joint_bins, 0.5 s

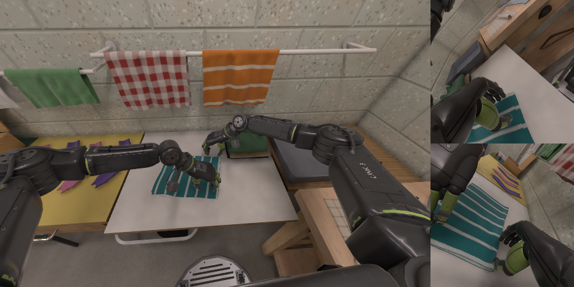R joints 78 30 -95 71 112 -44 -45, 563 -68 54, 1 5 -100, 29 96 6, 39, tips 15 20 124, 21 74 125, 4 74 125, -12 74 121, -27 76 110. L joints 82 29 -103 102 97 -42 -30, 391 -16 55, 1 1 -100, 11 99 1, 39, tips 15 -20 124, 21 -74 126, 4 -74 125, -13 -74 121, -28 -77 109. Torso joints 435. Base. Head -8 45. Camera 105 -12 587, 70 -10 -71, -14 -99 0

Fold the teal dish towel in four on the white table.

123 123 135 116 136 116 104 105 128 128 128 128 128 128 128 128 128 128 128 128 128 128 128 123 122 128 128 128 127 119 103 128 128 128 128 128 128 128 128 128 128 128 128 128 128 128 128 128 128 128 128 128
